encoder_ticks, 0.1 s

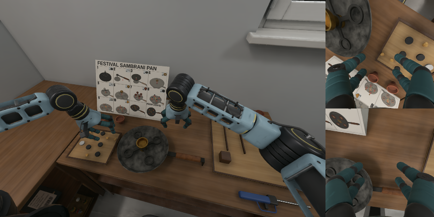R joints 73 8 -73 87 60 -98 153, 492 39 139, 21 3 -98, 16 -99 0, 68, tips 19 -42 131, 19 42 131, -19 42 131, -19 -42 131. L joints 67 93 -75 123 94 -68 -32, 398 333 114, 16 -23 -96, -47 84 -28, 57, tips 19 37 131, 19 -36 131, -19 -37 131, -19 36 131. Torso joints 638. Base. Head 12 45. Camera 133 19 581, 69 15 -71, 21 -98 0
2879,2142,1222,3038,2736,935,3783,68,19,-42,131,19,42,131,-19,42,131,-19,-42,131,2808,3103,1197,3446,3115,1275,1683,57,19,37,131,19,-36,131,-19,-37,131,-19,36,131,638,0,0,2048,2185,2559

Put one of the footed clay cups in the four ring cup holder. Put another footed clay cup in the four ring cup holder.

2868,2229,1230,3073,2694,978,3746,68,18,-41,131,19,42,131,-19,42,131,-19,-42,131,2819,3035,1211,3386,3089,1212,1725,57,19,37,131,19,-37,131,-19,-37,131,-19,37,131,639,0,0,2048,2185,2559
